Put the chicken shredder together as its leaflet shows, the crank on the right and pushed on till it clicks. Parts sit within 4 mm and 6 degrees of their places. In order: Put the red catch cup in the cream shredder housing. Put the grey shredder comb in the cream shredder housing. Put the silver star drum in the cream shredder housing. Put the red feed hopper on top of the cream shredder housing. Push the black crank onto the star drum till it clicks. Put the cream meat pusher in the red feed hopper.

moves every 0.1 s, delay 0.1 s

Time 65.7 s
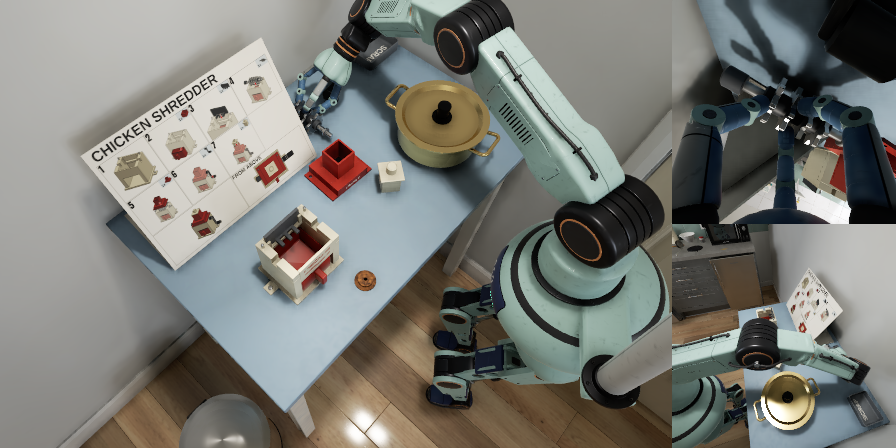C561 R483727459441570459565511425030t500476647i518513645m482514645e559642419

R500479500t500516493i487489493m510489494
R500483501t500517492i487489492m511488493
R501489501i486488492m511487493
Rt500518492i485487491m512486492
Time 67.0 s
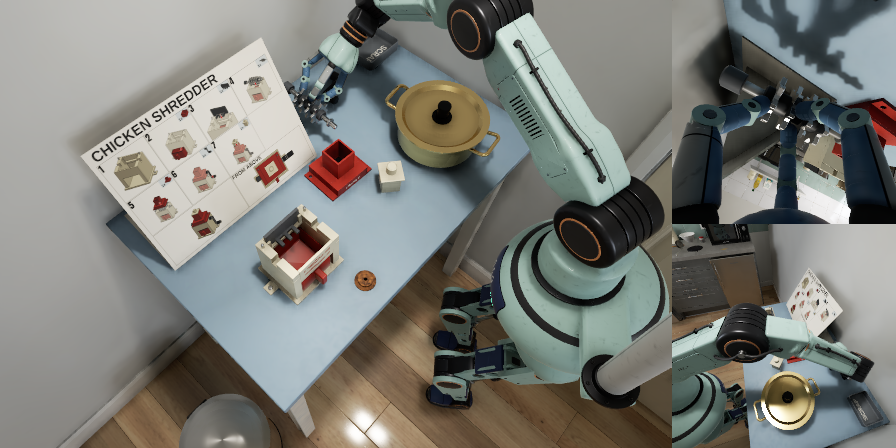C561 R488714455441570460565512425026t500477646i515513644m487514643e563628414

R528473471502496498500
R523473471504490495500
R516474470507483493500
R502475468510478492500
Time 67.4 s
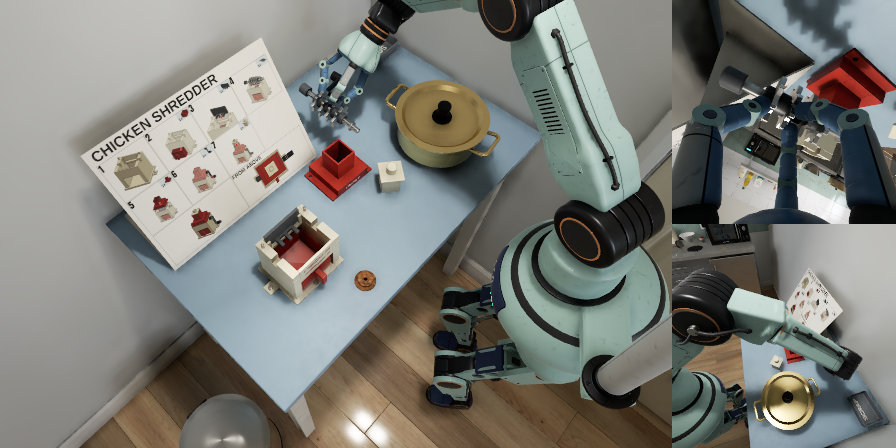C561 R499702443445573459570513430024t500477646i514513644m489514643e568611403

R491474465513475492500
R486474464515475493500m516483487
R484474463515474495500
R484476462515474495500
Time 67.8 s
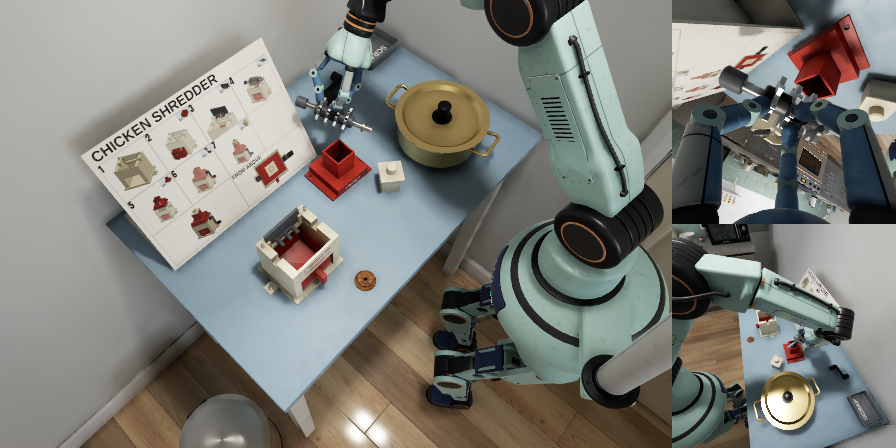C561 R498692428469586459591514460023t500477646i513513644m489513643e566603391

R484479461516474496500
R483485458516474499500
R482491455515475500500i482483486m515483487
R481495453515475501500
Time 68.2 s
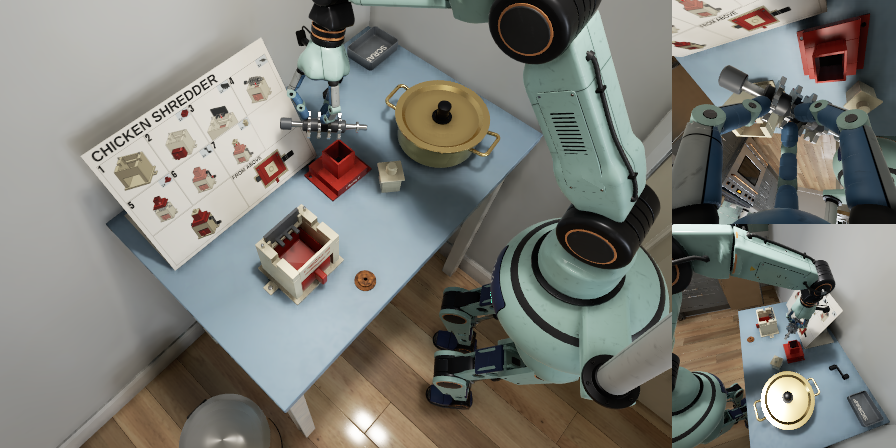C561 R491684411487595473599514502023t500477646i512513644m489513643e564597377

R481498452515475503500
R483499452514475505500
R486501452514475506500
R492505454513477507500t500524488i483482486m514482487
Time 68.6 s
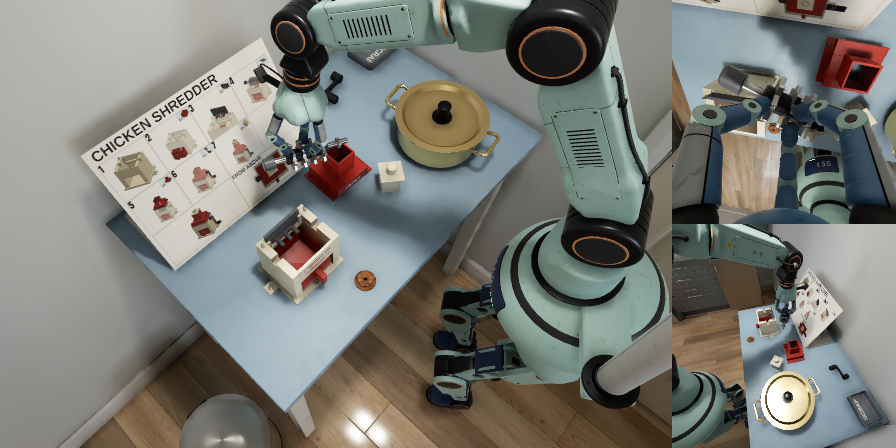C561 R484683393491599490592512538023t500477646i512513643m489513643e565592364

R497509454511479508500
R500510454507485506500
R501510454504491503500
R500513457502496502500
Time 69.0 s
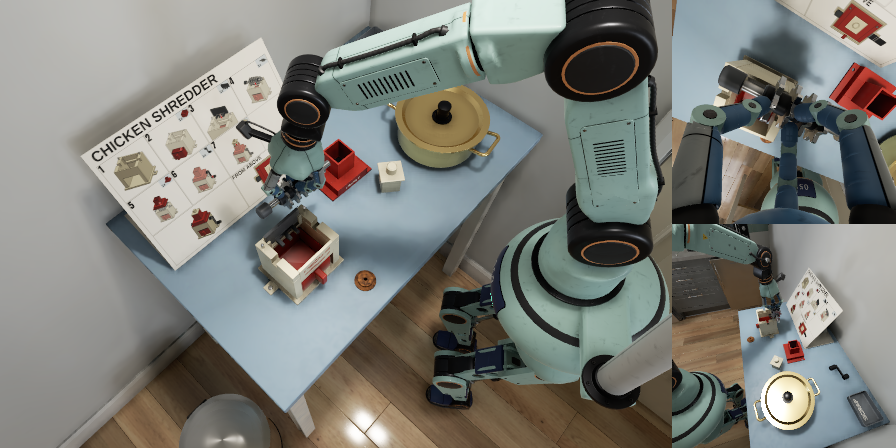C561 R480686373482598504573511568022t500477646i512513643m489513643e570588354

R500516463
R500519476
R499520488
R499516495i484481486m514481488
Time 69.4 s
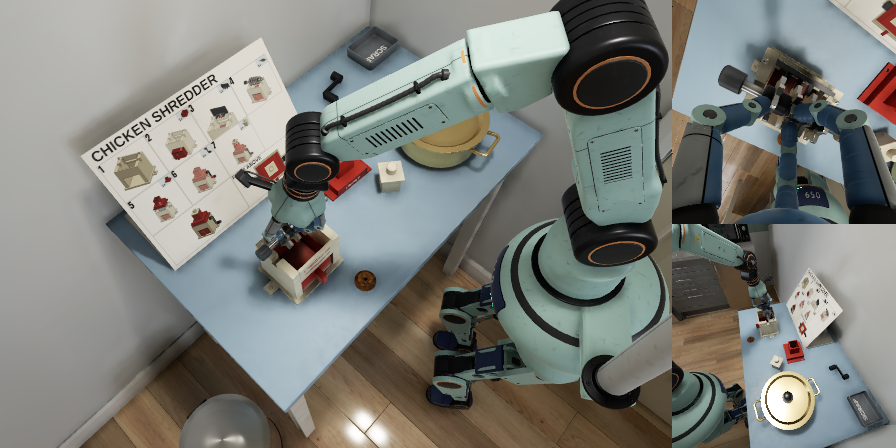C561 R480692355479598506568510572022t500477646i512513643m489513643e569589350

R500511499
R501505500
hold
hold
